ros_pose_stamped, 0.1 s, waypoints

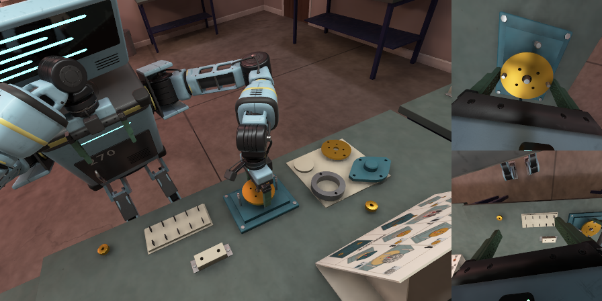R 299 7 298, 0 0 -100, 0 100 0, 110. L 506 317 69, 0 0 -100, -98 18 0, 99. Base. Camera 907 61 676, -68 30 -67, 53 83 -16
right_pose: {position: {x: 0.2992, y: 0.0068, z: 0.2979}, orientation: {x: 0.000, y: 1.000, z: 0.000, w: 0.000}}
right_gripper: {position: 0.1100}
left_pose: {position: {x: 0.5062, y: 0.3169, z: 0.0692}, orientation: {x: 0.642, y: -0.767, z: 0.000, w: 0.000}}
left_gripper: {position: 0.0987}
base: {forward: 0.0000, left: 0.0000, turn_left: 0.000}

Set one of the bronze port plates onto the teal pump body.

right_pose: {position: {x: 0.2989, y: 0.0066, z: 0.2979}, orientation: {x: 0.000, y: 1.000, z: 0.000, w: 0.000}}
left_pose: {position: {x: 0.5061, y: 0.3168, z: 0.0614}, orientation: {x: 0.642, y: -0.767, z: 0.000, w: 0.000}}
left_gripper: {position: 0.0886}
